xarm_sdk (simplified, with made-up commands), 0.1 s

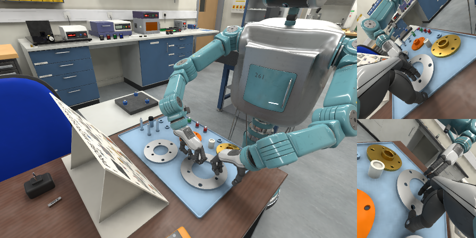R 590 -75 18, 0 0 -100, 10 99 0, 30, tips 16 16 107, 16 78 108, 6 44 74. L 596 74 48, 0 -1 -100, 10 99 -1, 44, tips 15 -17 124, 24 -76 125, 6 -76 125. Base. Camera 1005 215 514, -64 -56 -53, -67 74 3
right.set_servo_cartesian([590.5, -75.4, 17.6, 179.8, 0.2, 174.0])
right.set_gripper_position(266)
right.move_thumb(15.9, 15.9, 106.9)
right.move_index(16.1, 78.3, 107.8)
right.move_middle(6.1, 43.6, 74.4)
left.set_servo_cartesian([596.3, 74.5, 48.0, -179.6, 0.0, 174.0])
left.set_gripper_position(393)
left.move_thumb(15.3, -16.8, 124.4)
left.move_index(23.7, -75.9, 125.5)
left.move_middle(6.3, -76.4, 125.3)
base.move(0.0, 0.0, 0.0)

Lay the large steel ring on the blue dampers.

right.set_servo_cartesian([590.5, -75.6, 16.6, 179.8, 0.2, 174.0])
right.move_thumb(15.9, 16.5, 107.5)
right.move_index(16.1, 78.4, 107.8)
right.move_middle(6.1, 43.6, 74.5)
left.set_servo_cartesian([596.2, 74.4, 47.7, -179.6, 0.0, 174.0])
left.set_gripper_position(391)
left.move_thumb(14.9, -16.1, 124.4)
left.move_index(24.0, -76.6, 125.4)
left.move_middle(6.2, -76.7, 125.2)
base.move(0.1, 0.1, 0.0)
